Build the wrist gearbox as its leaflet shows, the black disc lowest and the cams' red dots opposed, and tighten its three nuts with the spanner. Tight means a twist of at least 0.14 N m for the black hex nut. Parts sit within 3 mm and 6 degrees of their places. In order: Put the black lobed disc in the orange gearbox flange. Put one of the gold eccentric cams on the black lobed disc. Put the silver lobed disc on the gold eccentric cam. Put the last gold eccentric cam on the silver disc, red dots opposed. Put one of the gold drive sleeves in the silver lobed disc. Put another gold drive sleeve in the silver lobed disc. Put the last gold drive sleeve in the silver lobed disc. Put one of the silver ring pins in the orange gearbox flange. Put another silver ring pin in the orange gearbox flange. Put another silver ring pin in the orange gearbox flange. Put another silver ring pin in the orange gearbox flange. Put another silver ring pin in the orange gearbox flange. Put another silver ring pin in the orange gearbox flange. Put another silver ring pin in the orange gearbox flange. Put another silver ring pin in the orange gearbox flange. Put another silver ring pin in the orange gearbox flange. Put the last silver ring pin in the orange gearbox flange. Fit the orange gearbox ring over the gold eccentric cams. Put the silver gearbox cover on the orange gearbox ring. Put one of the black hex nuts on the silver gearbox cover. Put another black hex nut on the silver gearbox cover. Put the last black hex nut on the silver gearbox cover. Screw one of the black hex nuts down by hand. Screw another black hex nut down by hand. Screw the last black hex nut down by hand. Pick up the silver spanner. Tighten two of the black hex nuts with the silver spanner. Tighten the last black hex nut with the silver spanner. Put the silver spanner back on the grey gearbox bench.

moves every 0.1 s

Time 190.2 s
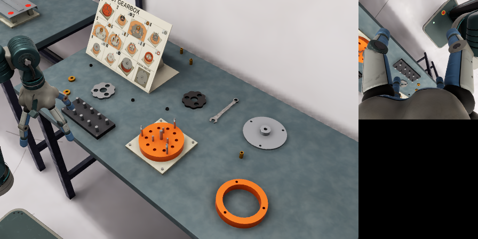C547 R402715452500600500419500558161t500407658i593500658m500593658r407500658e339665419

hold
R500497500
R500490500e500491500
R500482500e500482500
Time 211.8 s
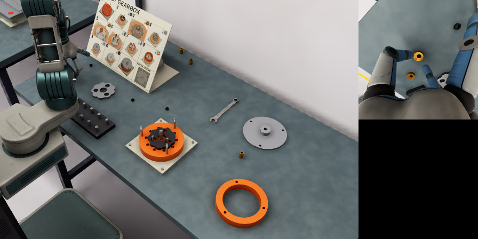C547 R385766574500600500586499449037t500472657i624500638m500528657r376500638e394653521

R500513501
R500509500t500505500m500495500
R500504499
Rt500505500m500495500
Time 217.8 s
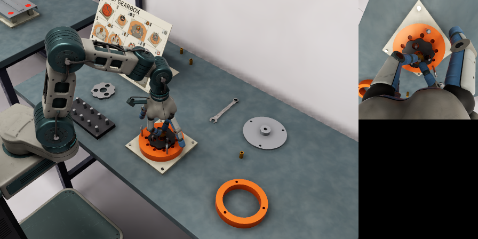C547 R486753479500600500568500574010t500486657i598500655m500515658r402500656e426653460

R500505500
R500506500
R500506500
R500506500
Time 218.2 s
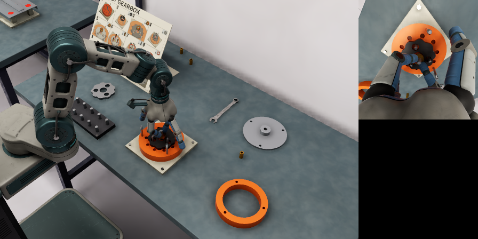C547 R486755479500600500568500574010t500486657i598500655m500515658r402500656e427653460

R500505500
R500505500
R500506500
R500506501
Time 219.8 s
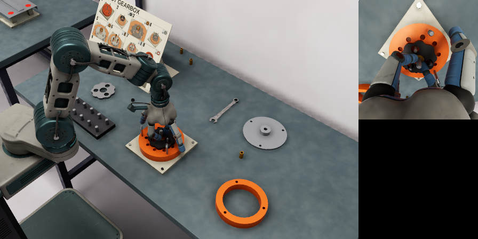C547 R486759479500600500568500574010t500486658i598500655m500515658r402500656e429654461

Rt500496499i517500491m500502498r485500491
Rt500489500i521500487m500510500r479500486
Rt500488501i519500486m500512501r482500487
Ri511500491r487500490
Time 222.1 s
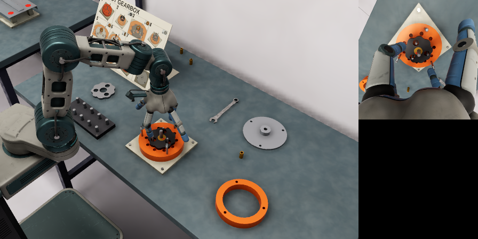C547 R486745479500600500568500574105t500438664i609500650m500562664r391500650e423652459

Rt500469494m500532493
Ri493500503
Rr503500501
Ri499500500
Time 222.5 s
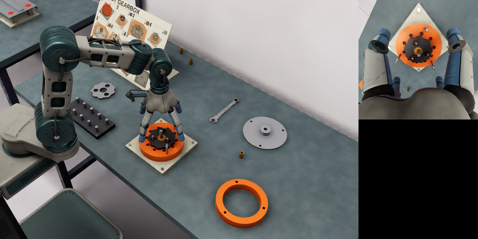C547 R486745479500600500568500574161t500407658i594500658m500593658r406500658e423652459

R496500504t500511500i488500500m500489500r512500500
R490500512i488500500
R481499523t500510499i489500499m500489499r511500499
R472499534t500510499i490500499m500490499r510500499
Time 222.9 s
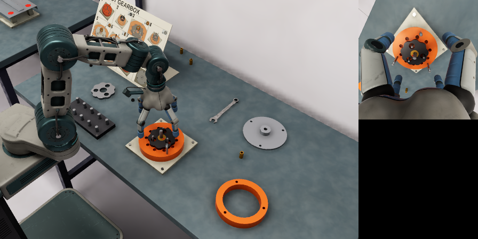C547 R484745483500600500568500573148t500417658i584500658m500584658r416500658e420651460

R464500541t500511500i489500500m500490500r511500500
R460501546t500512500i488500500m500488500r512500500
R459503549t500512500i488500500m500488500r512500500
R459506549t500504500i490500500m500489500r510500500
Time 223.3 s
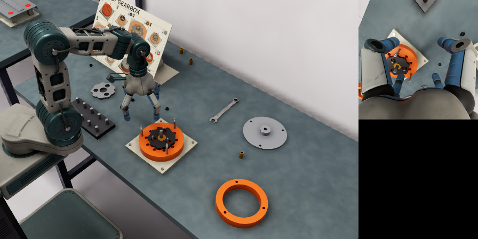C547 R468745501501600500568500573123t500430658i571500658m500572658r429500658e413650464

R459510548t500506500i490500500m500491500r509500500
R459513548t500503500i497500500m500497500r503500500
R459515548501499501500t500508500i490500500m500491500r510500500e504501522
R459517547t500501500i501500500m500501500r499500500
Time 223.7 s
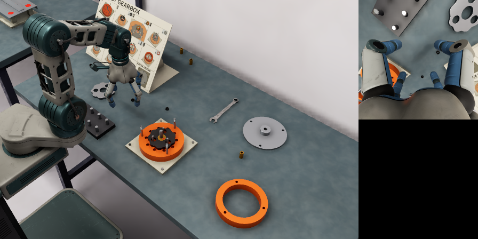C547 R449751524500600500568500574106t500438658i561500658m500562658r438500658e413650473

R460517546m500501500r499500500
R460517547
R461516546
R465514542
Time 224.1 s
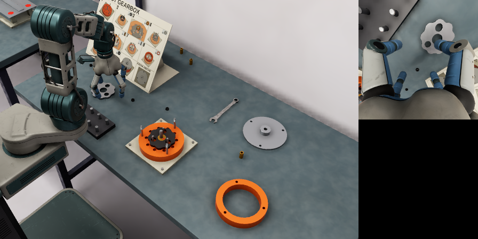C547 R432758544500600500567500574106t500438658i563500657m500562658r438500658e413650488

R471512534
R479509524
R488504514
R496501505
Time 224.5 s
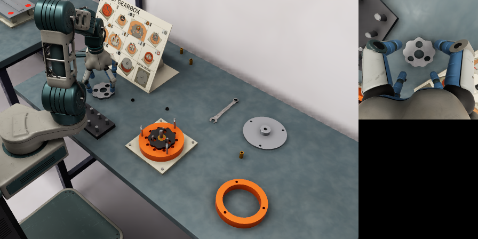C547 R423762555500600500567500574106t500437658i563500657m500563658r438500658e412652499

hold
hold
hold
R499509500
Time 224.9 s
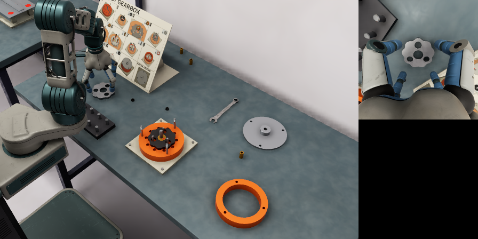C547 R422762555500600500567500574106t500437658i563500657m500563658r438500658e412652499

R498517500
R498520500
R499518500
R500516499
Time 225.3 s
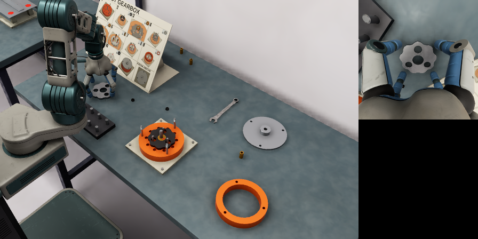C547 R422769555500600500567500574106t500437658i563500657m500563658r438500658e412653505

R500514499
R500508500
Rt500505500i495500500m500495500r505500500
R500505500500500500500
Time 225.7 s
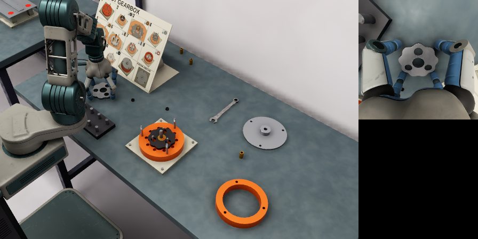C547 R422772555500600500567500574105t500438657i562500657m500562657r438500657e413654507

hold
Rt500505500i495500500m500495500r505500500
Rt500505500i495500500m500495500r505500500
Rt500505500i495500500
Rt500505500i495500500m500500501r505500500
Rt500505500i495500500r505500500
Rt500505500i495500500
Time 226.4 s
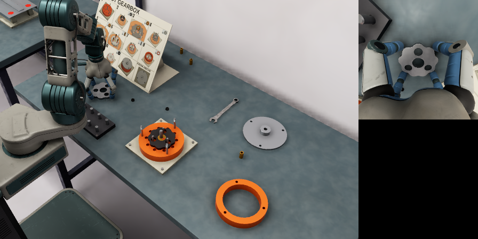C547 R422772555500600500567500574100t500442657i557500657m500561658r441500657e413654507

Rt500504500i495500500m500494500r506500500
Rt500511499i483500498m500482498r518500498
Rt500519497i472500495m500470495r529500495
Rt500520496i469500493m500468493r533500493
Rt500519497m500469494
hold
Rr531500494
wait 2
R500504499
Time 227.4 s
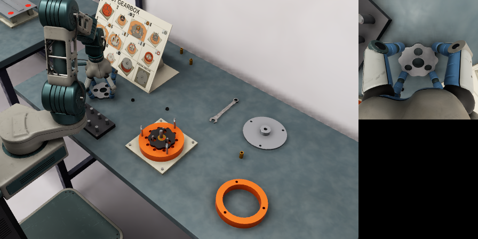C547 R422772555500600500567499574093t500445657i555500657m500557657r443500657e413654507

R500500499
R500493499
R500483499
R502475499
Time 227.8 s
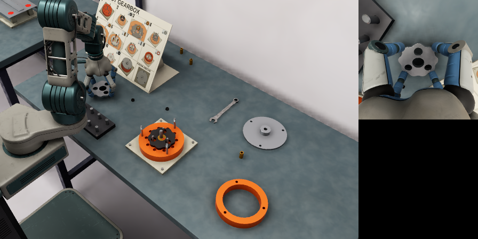C547 R422768555500600500567500574093t500445657i555500657m500557657r443500657e412653504

R508474492500499500500
R515478483500498500500
R523482473500498500500
R528485467500497500500
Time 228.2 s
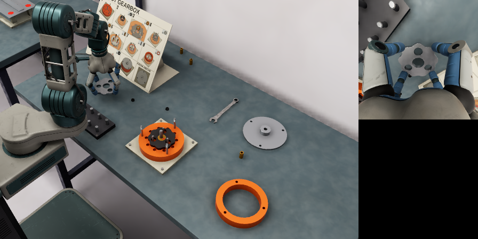C547 R429759546500600500565500576093t500445657i555500657m500557657r443500657e412651493

R531487464500496500500
R531487463499496500500
R531487463499497500500
R531487464500497500500
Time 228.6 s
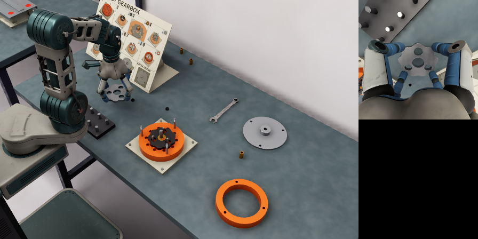C547 R442754531500600500561500579093t500445657i555500657m500557657r443500657e413650479

R531487464500497500500
R530487464500497499500e501500476
R530487464499496499500e501500478
R531487463499496500500
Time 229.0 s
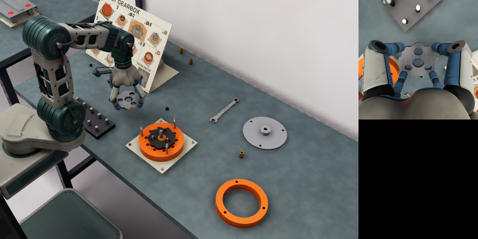C547 R454750517500600500557500582093t500445657i555500657m500557657r443500657e413650469

R531488463500497500500
R531489464500497499500
R531491463500497499500
R532493463499496500500
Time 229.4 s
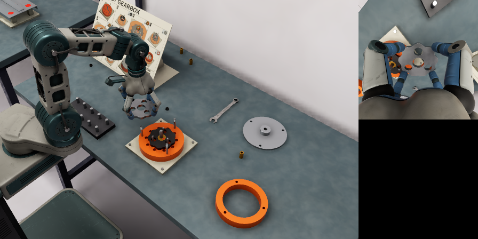C547 R468745499500600501552500586093t500445657i555500657m500557657r443500657e414650463

R532494463499496500500
R531496463500497499500
R528498465500497499500
R525500470
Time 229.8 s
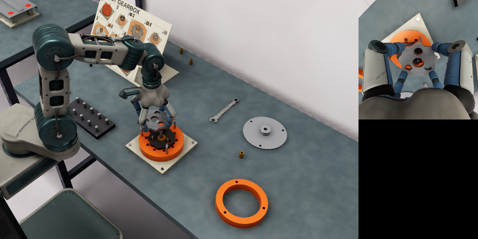C547 R481744484500600501547500588093t500445657i555500657m500557657r443500657e419651460

R517506481499499500500
R508511491499499499500
R503508498500499499500
hold
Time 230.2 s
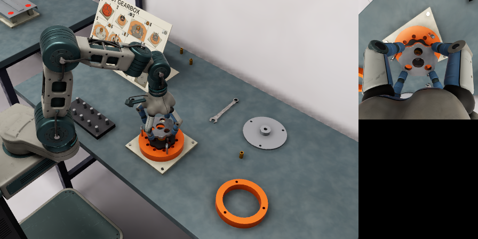C547 R485748480500600500546500589093t500445657i555500657m500557657r443500657e423652459

hold
hold
R499499500
hold
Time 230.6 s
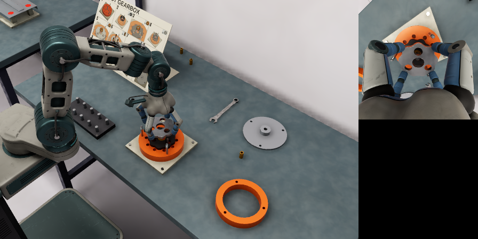C547 R485748480500600500546500589093t500445657i555500657m500557657r443500657e423652459

R500502500i470499493m501470494r531499494
R500509500i470499493m501470494r531499494
R499515500i470499493m501470494r531499494
R499518500i470499493m501470494r531499493
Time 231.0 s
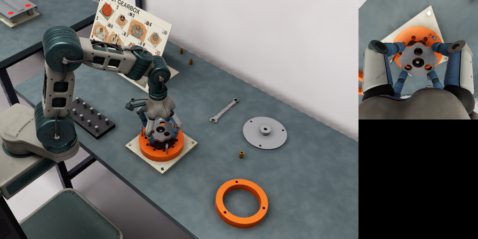C547 R485753480500600500546500589093t500445657i555500657m500557657r443500657e425652460

R500516500i470499493m501470494r531499493
R500512500i470499493m501470494r531499493
R500507500i470499493m501470494r531499493
R499506500i470499493m501470494r531499493
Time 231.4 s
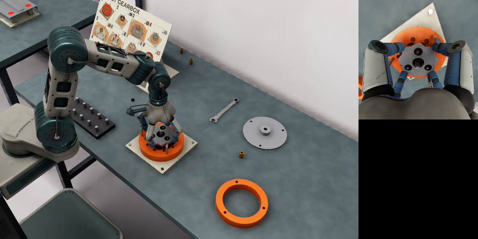C547 R485758480500600500546500589093t500445657i555500657m500557657r443500657e427653461

R499504500i470499493m502470494r531499493
R500501500i470498493m502470494r531498493
Ri470498493m502470494r531498493
Ri470498493m502470494r531498493
Ri470498493m502470494r531498493
R500500500t500514498i477499496m501477496r523499496
Rt500505499i492500499m500492499r508500499
Rt500499500i501500500m500501500r499500500
Rt500497500i503500500m500503500r497500500
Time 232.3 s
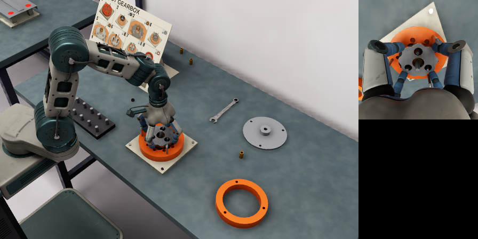C547 R485759480500600500546500589096t500443657i557500657m500559657r442500657e428654461

Rt500495500i505500500m500505500r495500500
hold
Rm500502500r498500500
hold
R499498500t500499501
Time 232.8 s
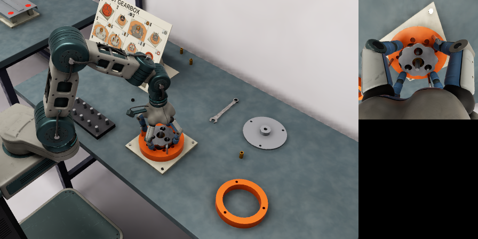C547 R485759480500600500546500589104t500439657i561500657m500562657r438500657e428654461

R499492500
R500484500
R501476500
R500472500
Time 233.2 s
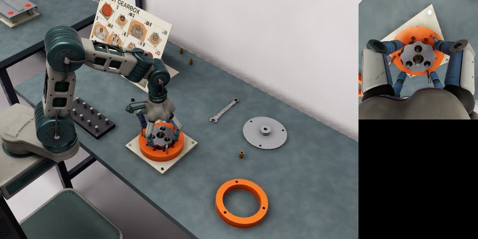C547 R485753480500600500546500589105t500438657i561500657m500562657r438500657e425652460

R500475500e491498494
R500482500
R500491500
R500497501
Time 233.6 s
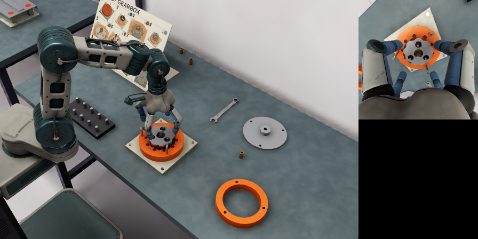C547 R485745480500600500546500589105t500438657i561500657m500562657r438500657e422652458

hold
hold
Ri501500500
Rt500495501i511500501m500504501r490500501
Rt500486502i530500499m500515502r471500499
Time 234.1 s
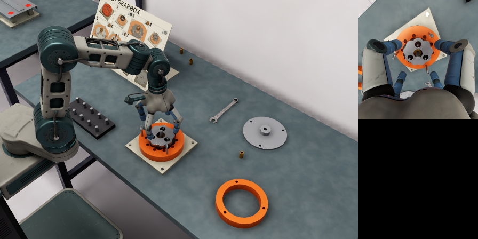C547 R485745480500600500546500589110t500436658i566500658m500564658r434500658e422652458

Rt500478502i546500492m500520502r457500493
Rt500474499i548500484m500526499r449500482
Ri535500483r465500483
Ri521500487m500512498r479500486
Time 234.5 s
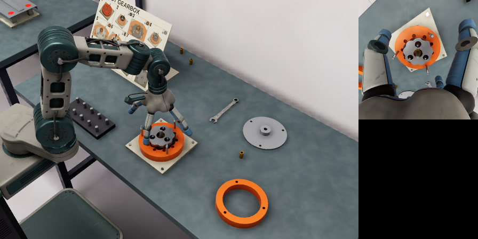C547 R485745480500600500546500589161t500408658i616500644m500590658r383500644e422652458

Rt500497499i510500492r491500492
Ri505500496r495500496
R499500501t500505500i502500498m500493500
R492499506500499500500t500512500m500487500
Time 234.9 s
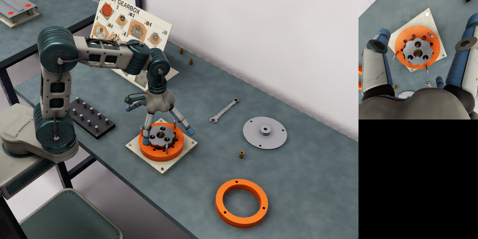C547 R484745480500600500546500589161t500410658i624500638m500590658r376500638e422652458

R483499513500497500500t500512500m500488500
R471499522500493500500t500511500m500489500
R462500529500491500500t500511500m500488500
R455500534500490500500t500511500m500488500
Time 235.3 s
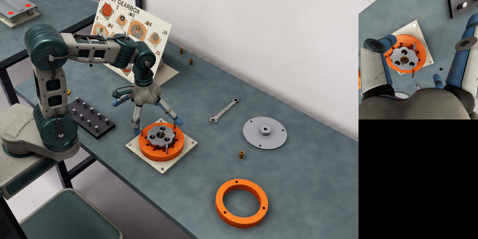C547 R471745491501600500536500593131t500425658i624500638m500575658r376500638e415650458

R451501537500490501500t500511500m500489500
R450502538500489501500t500511500m500489500
R450504538500489501500t500511500m500489500
R450506538500489501500t500511500m500489500
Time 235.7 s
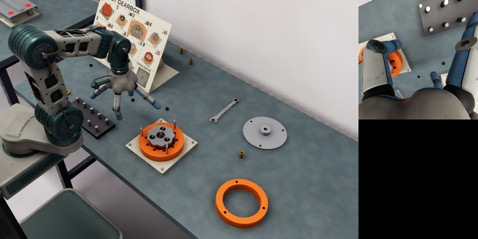C547 R453746505501600500523500597108t500437658i624500638m500564658r376500638e407649458

R451508538500489501500t500511500m500488500
R451509538500489501500t500512500m500488500
R451510538500489501500t500512500m500488500e510499515
R450510538500488501500t500512500m500488500
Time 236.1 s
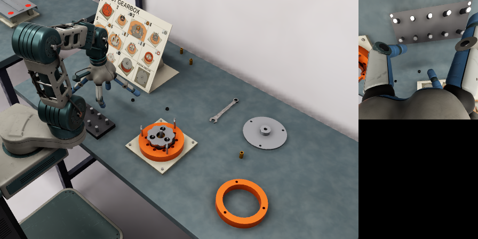C547 R430750523501600499506501600077t500453658i624500638m500549658r376500638e408650462

R450510537501489501500t500513500m500488500
R450510538501489501500t500513500m500487500
R451510538500489501500t500513500m500487500
R451509538500489501500t500506500m500488500
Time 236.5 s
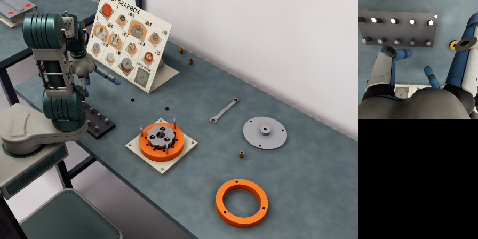C547 R411754537501600500492501600050t500467658i624500638m500536658r376500638e410649476

R451509537500489501500t500505500m500494500
R454509535501490501500t500504499m500497499
R460508531501491501500t500502500m500498500
R470506523501493501500
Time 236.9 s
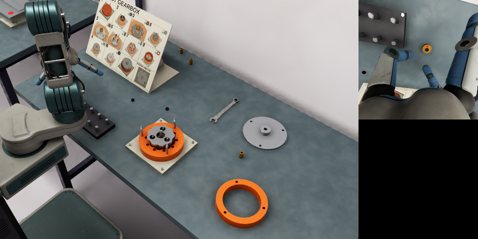C547 R390758553500600499476501597037t500473658i624500638m500529658r376500638e405650495

R481504515501495501500t500499500m500499500
R491502507
hold
R500499500500500500500
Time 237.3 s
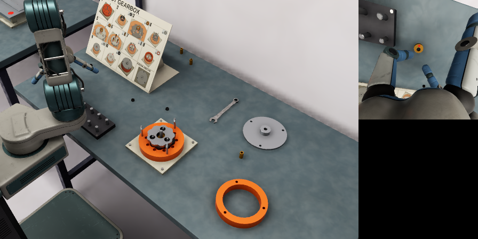C547 R387759556500600500473500596037t500472658i624500638m500528657r376500638e403651500

hold
hold
R499501498500507500500
R497502496500514500500
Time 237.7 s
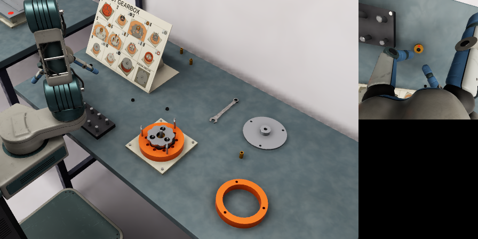C547 R386759555500600500479500598037t500472658i624500638m500528657r376500638e403651500

R496503493500521500500
R495504492500524500500
R496508494500519500500
R497512497500512500500
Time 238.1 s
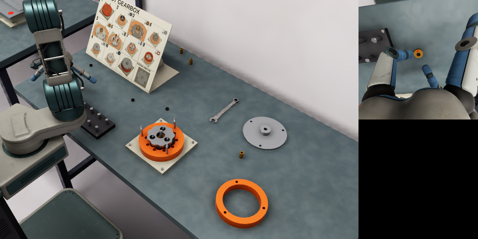C547 R385761553500600500506500600037t500472658i624500638m500528657r376500638e402651499

R499516498
R500517499
R500516500500500500500
R500513500t500505500m500495500
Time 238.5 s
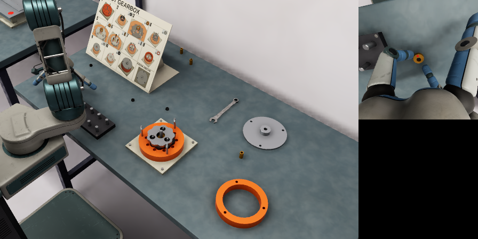C547 R384768552500600500511500599037t500472658i624500638m500528657r376500638e401652504

R500508500
Rt500505500m500495500
Rt500505500m500495500
Rt500505500m500495500
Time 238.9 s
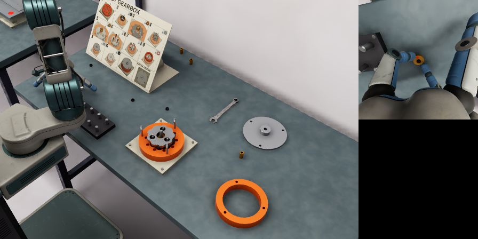C547 R384770552500600500511500599024t500479658i624500638m500522658r376500638e400652505

Rt500505500m500495500
Rt500505500m500495500
Rt500505500m500495500
Rt500505500m500494500
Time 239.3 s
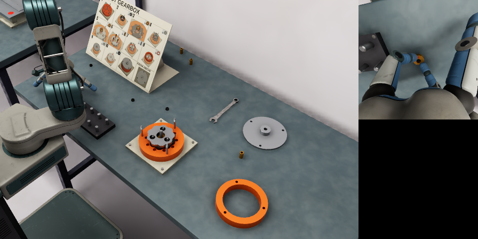C547 R384770552500600500511500599014t500484658i624500638m500517658r376500638e400652505

Rt500506500m500494500
Rt500506500m500494500
Rt500503498m500495497
Rt500507495i498500502m500488493r503500502
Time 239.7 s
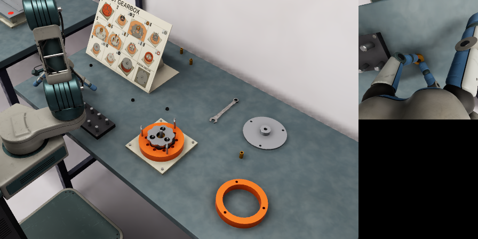C547 R384769552500600500511500599010t500486659i624500638m500515659r376500638e400652505

Rt500511492i494500505m500482489r506500506
Rt500513492i493500506m500481488r507500506
Rt500513493i493500506m500481489r507500505
R500500500i493500505r507500505
